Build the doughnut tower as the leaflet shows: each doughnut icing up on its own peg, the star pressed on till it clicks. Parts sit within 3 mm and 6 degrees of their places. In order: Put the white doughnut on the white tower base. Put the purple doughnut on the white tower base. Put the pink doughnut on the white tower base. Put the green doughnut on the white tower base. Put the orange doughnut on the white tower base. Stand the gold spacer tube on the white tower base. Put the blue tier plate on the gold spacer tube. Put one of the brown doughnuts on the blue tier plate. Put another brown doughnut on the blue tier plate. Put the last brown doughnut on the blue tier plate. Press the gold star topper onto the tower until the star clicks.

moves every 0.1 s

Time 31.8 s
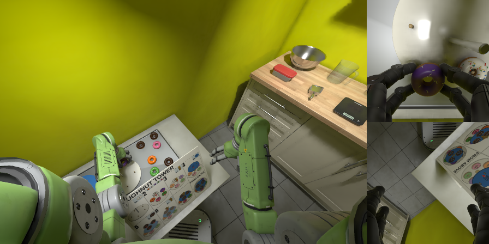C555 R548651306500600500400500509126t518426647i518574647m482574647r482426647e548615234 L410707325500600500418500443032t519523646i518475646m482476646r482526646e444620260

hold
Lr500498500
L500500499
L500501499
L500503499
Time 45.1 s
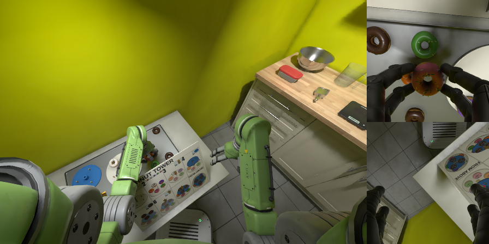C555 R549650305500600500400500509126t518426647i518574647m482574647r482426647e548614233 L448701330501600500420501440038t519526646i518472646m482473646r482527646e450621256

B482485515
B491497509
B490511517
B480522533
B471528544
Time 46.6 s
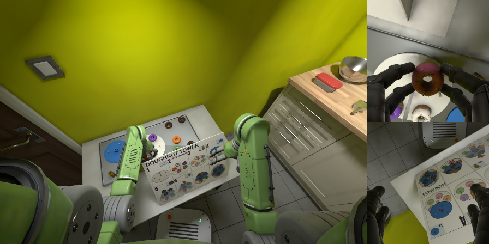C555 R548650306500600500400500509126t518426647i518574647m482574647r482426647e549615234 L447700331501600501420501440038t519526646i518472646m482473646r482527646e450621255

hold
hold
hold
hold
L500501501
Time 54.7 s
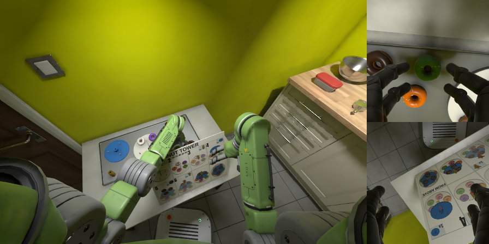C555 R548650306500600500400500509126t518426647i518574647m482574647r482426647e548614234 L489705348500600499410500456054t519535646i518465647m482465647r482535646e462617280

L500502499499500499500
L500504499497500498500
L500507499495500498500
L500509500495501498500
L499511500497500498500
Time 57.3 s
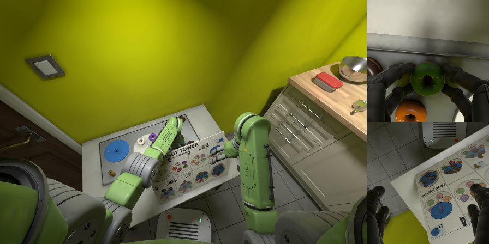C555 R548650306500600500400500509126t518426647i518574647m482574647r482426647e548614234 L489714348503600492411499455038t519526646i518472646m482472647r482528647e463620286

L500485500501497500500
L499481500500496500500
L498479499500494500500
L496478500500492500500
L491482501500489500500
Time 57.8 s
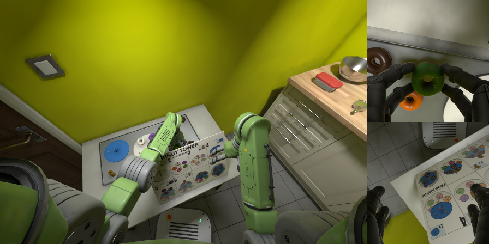C555 R548650306500600500400500509126t518426647i518574647m482574647r482426647e548614234 L488704348504600493416500446037t519526646i518473646m482473647r482528646e462618283

L485488502500487500500
L479494503499484500500
L476497504500483500500
L475499504500482500500
L475499504500482500500
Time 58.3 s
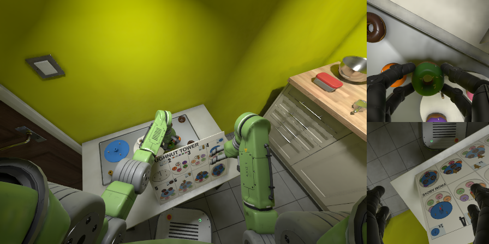C555 R548650306500600500400500509126t518426647i518574647m482574647r482426647e548614234 L477702351507600494435500424037t519526646i518473646m482473647r482528646e458618281

L476499504500482500500
L476498503500482500500i500502500m500503499
L476499503500483500500
L477499503500484501500
L480499503500485501500
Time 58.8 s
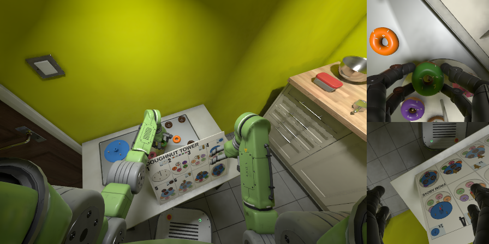C555 R548650306500600500400500509126t518426647i518574647m482574647r482426647e548614234 L465701353508600496461500408036t519526646i518473646m482473646r482528646e453620281

L483499503500487500500
L489504502500491500500
L494508501501495501500
L497510499
L499508499
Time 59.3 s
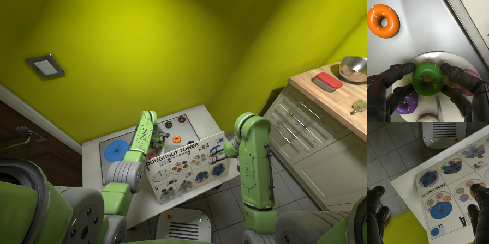C555 R548650306500600500400500509126t518426647i518574647m482574647r482426647e548614234 L460705354508600498472500404036t519526646i518474646m482474646r482528646e452621281

L500505499500500500500
hold
hold
hold
L500501499
L500503499i500502499
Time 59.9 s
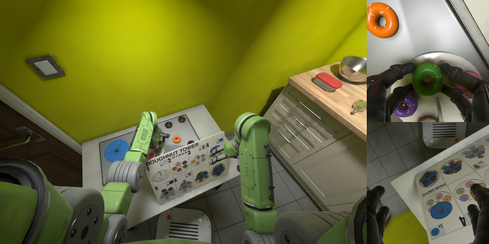C555 R548650306500600500400500509126t518426647i518574647m482574647r482426647e548614234 L460706354508600498472500404036t519526646i518474646m482474646r482528646e452622282

L500506500
L500508500500500499500
L500508500
L500508499
L500507499
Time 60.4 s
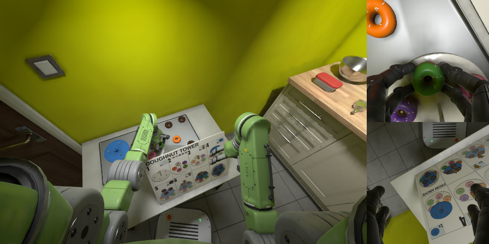C555 R548650306500600500400500509126t518426647i518574647m482574647r482426647e548614234 L460711354509600497473500404036t519526646i518474646m482474646r482527646e452623283

L501506498
L500503500
L500502499
L500501499
Lt500499500i500501500m500502500r500498500
Lm500501500r500499500
Lt500501500i500499500m500499500r500501500
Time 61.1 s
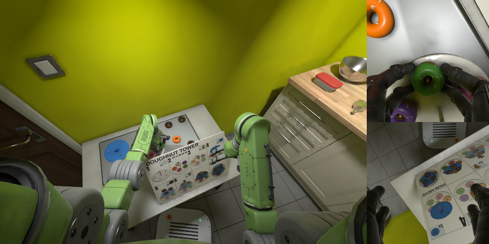C555 R548650306500600500400500509126t518426647i518574647m482574647r482426647e548614234 L460712354509600498472500404037t519526646i518473646m482473646r482528646e452623283

Lt500502500i500499500m500498500r500502500
Lt500503500i500498500m500497500r500503500
Lt500503500i500497500m500497500r500503500
Lt500506500i500494500m500493500r500507500
Lt500507500i500493500m500490500r500510500
Lm500489501r500510501
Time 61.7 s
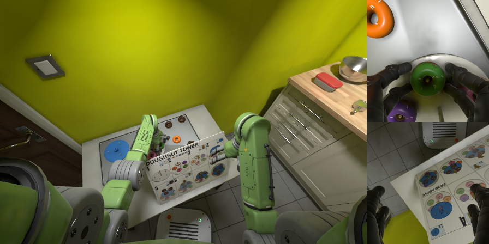C555 R548650306500600500400500509126t518426647i518574647m482574647r482426647e548614234 L460712354509600498472500404052t519534646i518467646m482466646r482535646e452623283

Lm500491501r500508501
Lr500506501
hold
hold
L500496499m500499501r500502501
L500491499r500501501
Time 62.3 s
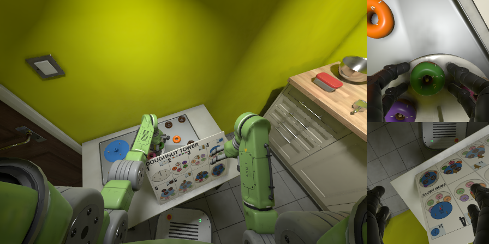C555 R548650306500600500400500509126t518426647i518574647m482574647r482426647e548614234 L461711354509600497473500404055t519536646i518465646m482460647r482541647e452623283

L500483500500500500500m500502500r500498500
L500479499500501501500m500504499r500495499
L502478500500503501500
L506481502500506500500
L511488505500511501500m500501500
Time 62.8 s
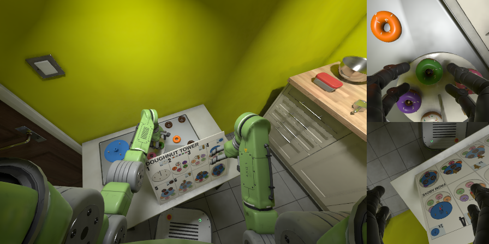C555 R548650306500600500400500509126t518426647i518574647m482574647r482426647e548614234 L462702355508600497467500406055t519536646i518465646m482463646r482537646e452621282

L516495507500516501500
L518499508501518501500e508492512
L518499508501518501500
L518500507501519501500
L518499507502519501500
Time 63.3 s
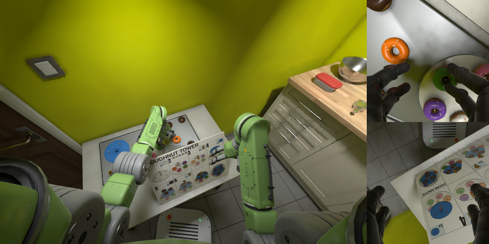C555 R548651306500600500400500509126t518426647i518574647m482574647r482426647e548615234 L471702359504600496438500422055t519536646i518465646m482464646r482537646e456618287

L518499508502519501500
L518499507501519501500i500500501m500501500r500499500
L517499508502518501500
L517500508502518501500
L517500508501519501500
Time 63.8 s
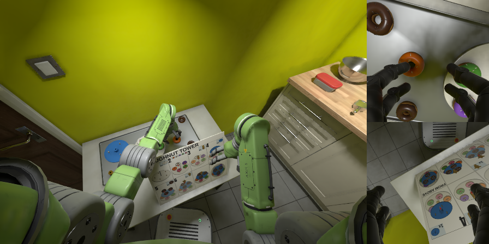C555 R548651306500600500400500509126t518426647i518574647m482574647r482426647e548615234 L480702364501600498416500446055t519536646i518465647m482464646r482536646e461616293

L518499509501519501500
L515500507501517500500
L513501505502514500500e507502506
L508503503501512500500
L504505501501510500500
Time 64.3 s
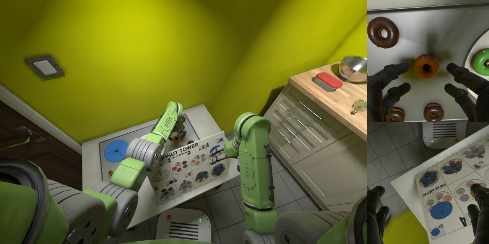C555 R548650306500600500400500509126t518426647i518574647m482574647r482426647e548614234 L487702367500600499404500471055t519536646i518465647m482464646r482536646e465615297

L501507500501507500500
L500507499500505500500
L500503500500503500500
hold
hold
hold
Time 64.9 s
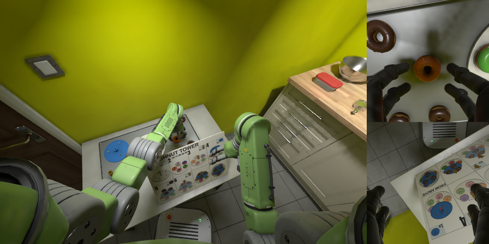C555 R548650306500600500400500509126t518426647i518574647m482574647r482426647e548614234 L487705367500600499403499478055t519536646i518465647m482464646r482536646e466615298

L500501498
L500504498
L500508499501500499500
L500509500
L500511499
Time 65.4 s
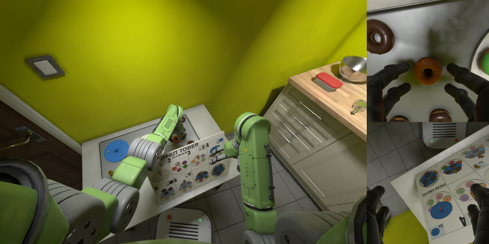C555 R548650306500600500400500509126t518426647i518574647m482574647r482426647e548614234 L487708367500600500403500477055t519536646i518465647m482464646r482536646e466616299

L500511499
L499511498
L500509499
L500508499
L500506499
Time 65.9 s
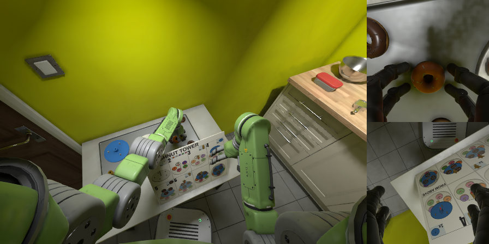C555 R548650306500600500400500509126t518426647i518574647m482574647r482426647e548614234 L488713367500600500403500477055t519536646i518465647m482464646r482536646e466617300

L499504499
L499503499
hold
hold
hold
Lt500495500i500505499m500505500r500495500
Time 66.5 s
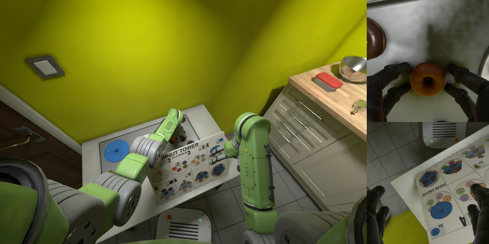C555 R548650306500600500400500509126t518426647i518574647m482574647r482426647e548614234 L487715367500600500403501478055t519536646i518465647m482465646r482536646e466618301

hold
Lt500495500i500505500m500505500r500495500
Lt500496500i500504500m500505500r500495500
Lt500496500i500504500m500505500r500495500
Lt500496500i500505500m500505500r500495500
Lt500496500m500499500r500501500
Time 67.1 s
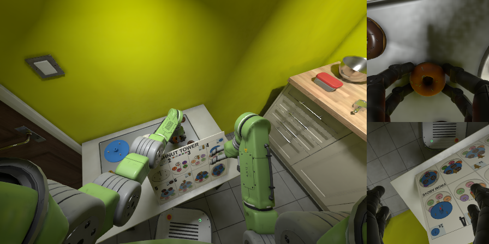C555 R548650306500600500400500509126t518426647i518574647m482574647r482426647e548614234 L487715367501600500403501478039t519528647i518472647m482472647r482529647e466618301

Lt500498499m500504499r500496499
Lt500497499i500504499m500506499r500494499
hold
Li500504499m500505499
Lr500496499
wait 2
L500495499m500504499
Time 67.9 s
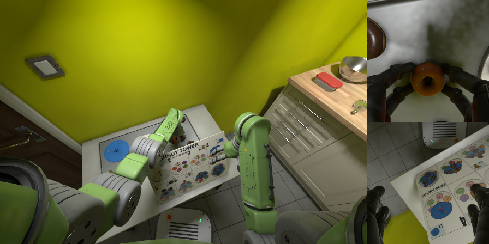C555 R548650306500600500400500509126t518426647i518574647m482574647r482426647e548614234 L487715367501600500403501478037t519527646i518473646m482473646r482527646e466618301

L500490499
L499485499
L498481498
L496476497500502500500
L492473495500504500500
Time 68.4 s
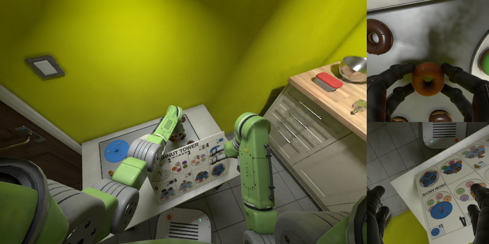C555 R548650306500600500400500509126t518426647i518574647m482574647r482426647e548614234 L487707367501600501402501479037t519527646i518474646m482473646r482527646e465617297

L485471491500507500500e490504483
L479470488499510500500
L475468487499512501500
L474467487500514501500
L471469485499514500500
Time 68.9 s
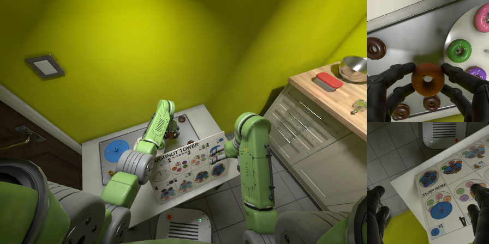C555 R548650306500600500400500509126t518426647i518574647m482574647r482426647e548614234 L477691362501600501400501496036t519526646i518474646m482474646r482527646e459616287

L469472485499515500500
L466481484499516501500
L462491483499517501500
L460498481499518501500
L459499481500519501500
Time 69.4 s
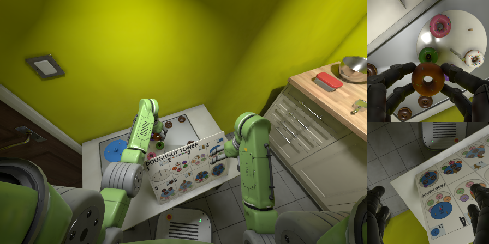C555 R548650306500600500400500509126t518426647i518574647m482574647r482426647e548614234 L459683354501600501403501525036t519526646i518474646m482474646r482527646e452614276

L459500482500518501500
L459501482499518501500
L460501482499518501500
L461501481500518501500
L464504483500516500500i500503499m500502500
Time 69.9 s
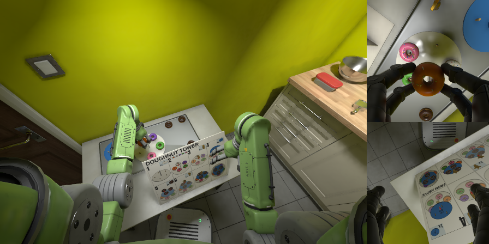C555 R548650306500600500400500509126t518426647i518574647m482574647r482426647e548614234 L438683345501600501417500555036t519526646i518474646m482474646r482527646e447613268

L470510486500514500500
L481521491500509501500
L492530495499505501500
L499533499
L502530500
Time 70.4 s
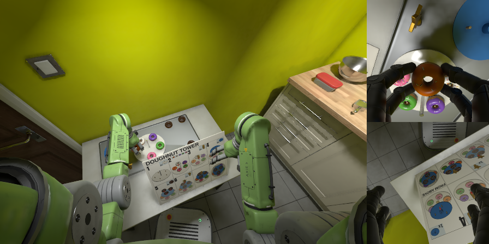C555 R548650306500600500400500509126t518426647i518574647m482574647r482426647e548614234 L429695341501600499426501567036t519526646i518475646m482474646r482527646e445617268

L503526500
L502520499
L501515499
L501511499
hold
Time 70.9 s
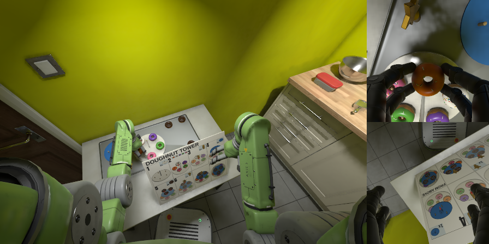C555 R548650306500600500400500509126t518426647i518574647m482574647r482426647e548614234 L430705341500600499426501567035t519526646i518475646m482474646r482527646e445621269

hold
L500499500501500500500
hold
hold
L500501499
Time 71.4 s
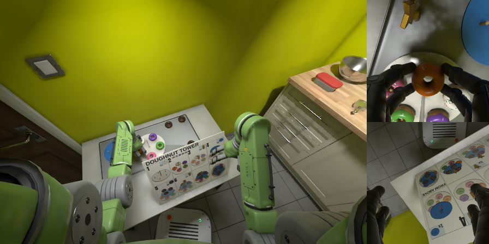C555 R548650306500600500400500509126t518426647i518574647m482574647r482426647e548614234 L430706341501600500426500567035t519526646i518475646m482474646r482527646e445621269

L500504499
L500506499500500501500
L500508499
L500509498
L500508499
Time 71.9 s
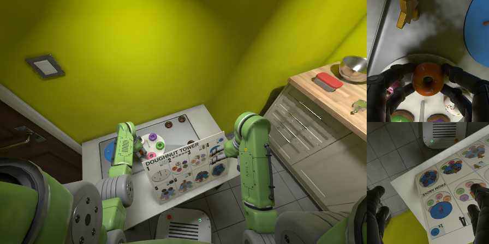C555 R548650306500600500400500509126t518426647i518574647m482574647r482426647e548614234 L430709341500600500426500567035t519526646i518475646m482474646r482527646e445622270

L500507499
L500505499
L500504499
L500503499
hold
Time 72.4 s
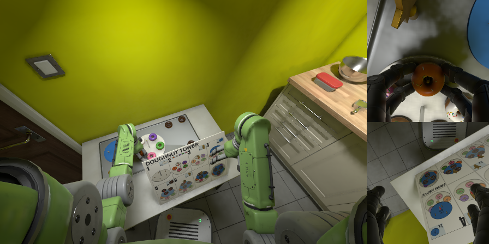C555 R548650306500600500400500509126t518426647i518574647m482574647r482426647e548614234 L430712341500600500426500567035t519526646i518475646m482474646r482526646e445624270

Lt500499500i500501500r500498500
Lm500501500r500499500
Lt500501500i500499500m500499500r500501500
Li500499500m500498500r500502500
Lt500502500i500498500m500497500r500502500
Lt500503500i500497500m500496500r500503500
Lt500506500i500493500m500492500r500507500
Lt500507500i500490500m500490500r500509500
Li500490500m500490500r500509500
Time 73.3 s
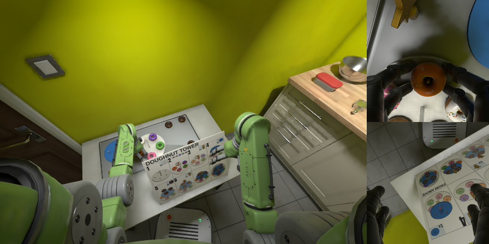C555 R548650306500600500400500509126t518426647i518574647m482574647r482426647e548614234 L430712341500600500426500567049t519533646i518468646m482467646r482533646e445624270

Li500491501m500492501r500505501
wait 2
Lm500499500
Li500499500
Li500500501m500501500r500499500
L500500499i500501500
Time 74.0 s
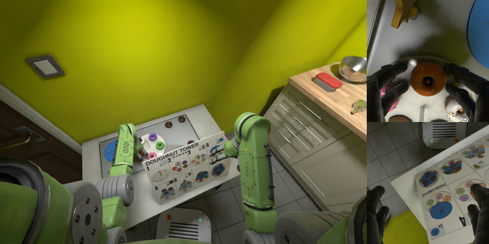C555 R548650306500600500400500509126t518426647i518574647m482574647r482426647e548614234 L430712341500600500426500567059t519535646i518461647m482461647r482538647e445624270

L500496499m500502500
L500491499i500502500m500503500
L500484499i500502500r500499500
L500479498500499500500i500502500
L498474498i500502500
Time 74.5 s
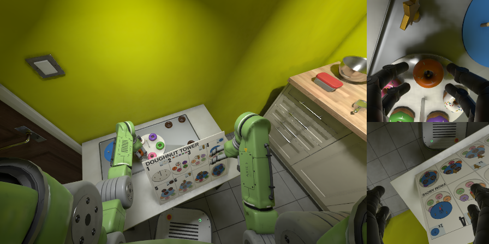C555 R548650306500600500400500509126t518426647i518574647m482574647r482426647e548614234 L430705341500600500425500566056t519535646i518463647m482464647r482537647e446622268

L496470498
L494472497
L493477497
L494483497
L496488498
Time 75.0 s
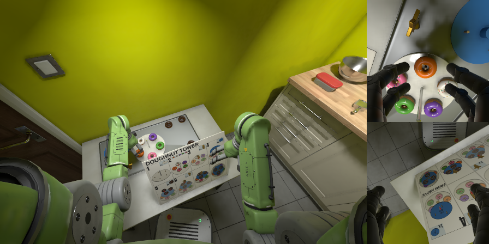C555 R548650306500600500400500509126t518426647i518574647m482574647r482426647e548614234 L427693340500600500425500566055t519535646i518464647m482464647r482537647e445618266

L498493498
hold
hold
hold
L498500498
L490500494500502500500
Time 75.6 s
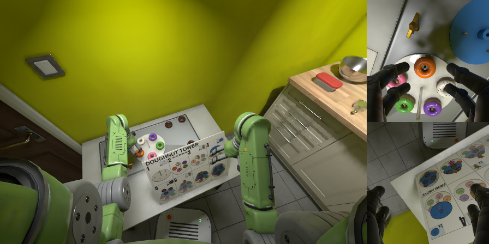C555 R548650306500600500400500509126t518426647i518574647m482574647r482426647e548614234 L426692340500600500425500566055t519535646i518464647m482464647r482537647e445617266

L477500486500505500500
L463500476500508500500
L454501465500510500500
L452501457500511500500
L456500453500511500500
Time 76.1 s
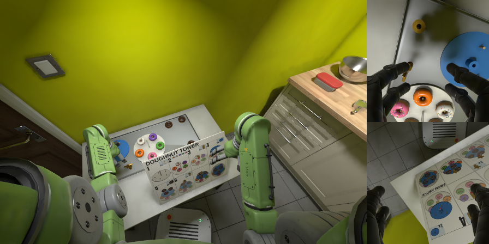C555 R548650306500600500400500509126t518426647i518574647m482574647r482426647e549614234 L405693324501600500437500577055t519535646i518464647m482464647r482537647e444617260

L464499455500511501500
L474499462499509501500
L485499475499505501500
L500501498499500500500
hold
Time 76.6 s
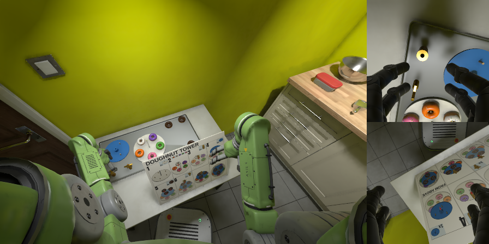C555 R548650306500600500400500509126t518426647i518574647m482574647r482426647e548614234 L398693316501600501443500582055t519535646i518464647m482464647r482537647e444616255

hold
hold
hold
Lt500501501
Lt500507502i500494501m500494501r500506501
Lt500516503i500481503m500481503r500519503
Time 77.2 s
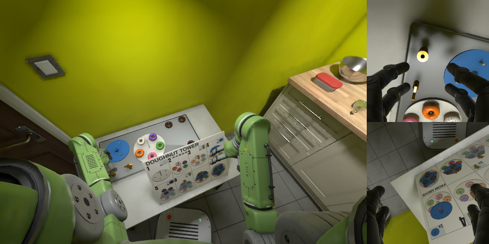C555 R548650306500600500400500509126t518426647i518574647m482574647r482426647e548614235 L398693316501600501443500582059t519538647i518463647m482463647r482538647e444616256

Lt500527502i500469501m500470501r500530501
Lt500530498i500470498m500470498r500530498
hold
Lt499510498
Li500497499
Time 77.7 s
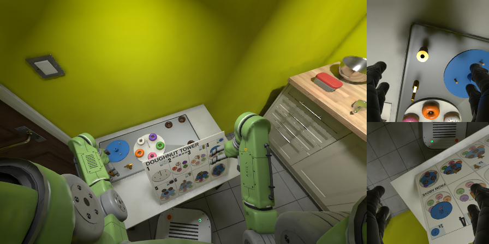C555 R548650306500600500400500509126t518426647i518574647m482574647r482426647e548614234 L398693316501600501443500582126t519573647i518427647m482427647r482573647e444616255

Lt500501500
hold
hold
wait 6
L501501499t500495500i500504500m500505500r500496500
L500499499t500490500i500510500m500510500r500490500
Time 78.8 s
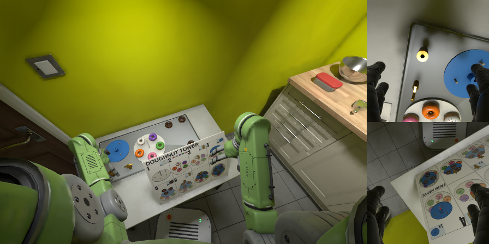C555 R548650306500600500400500509126t518426647i518574647m482574647r482426647e548614234 L398693316501600501443500582126t519573647i518428647m482428647r482573647e444616255

Lt500489500i500512500m500512500r500489500
Lt500491499i500511499m500511499r500490499
Lt500493500i500511500m500511500r500490500
Lt500494500i500511500m500512500r500489500
Lt500494500i500512500m500512500r500489500
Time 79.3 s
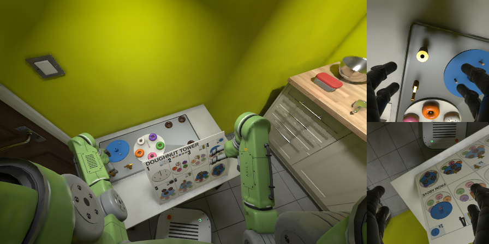C555 R548650306500600500400500509126t518426647i518574647m482574647r482426647e548614234 L398693316501600501443500582095t519558647i518446647m482447647r482555647e444616256

Lt500493500i500511500m500512500r500489500
Lt500493500i500512500m500512500r500489500
Lt500492500i500512500m500512500r500489500
Lt500491500i500512500m500512500r500488500
Lt500491500i500512500m500512500r500488500
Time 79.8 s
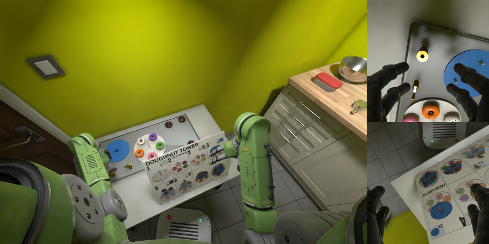C555 R548650306500600500400500509126t518426647i518574647m482574647r482426647e548614234 L398693316501600501443500582065t519545647i518464647m482465647r482538647e444616256

Lt500491500i500505500m500505500r500488500
Lt500489500i500505500m500505500r500494500
Lt500488500i500504500r500496500
Lt500499499i500503499m500503499r500496499
Lt500498499i500508499m500507499r500493499
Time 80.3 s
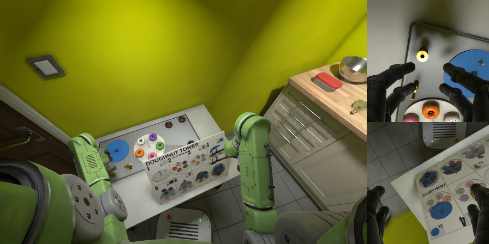C555 R548650306500600500400500509126t518426647i518574647m482574647r482426647e548614234 L398693316501600501443500582042t519531647i518473647m482474646r482527647e444616256

Lt500495500i500501500m500501500r500499500
Lt500495499i500503499m500503499r500497499
Lt500496499i500503499m500503499r500497499
Lt500500501i500499500m500498500r500502500
Lt500499501i500497501m500496501r500504501
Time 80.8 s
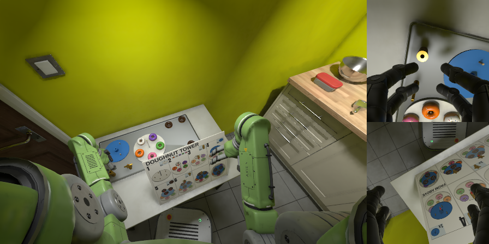C555 R548650306500600500400500509126t518426647i518574647m482574647r482426647e548614234 L398693316501600501443500582034t519527646i518477646m482477646r482523646e444616256

hold
hold
hold
Li500499500 B497500500
B488499500
B476499500
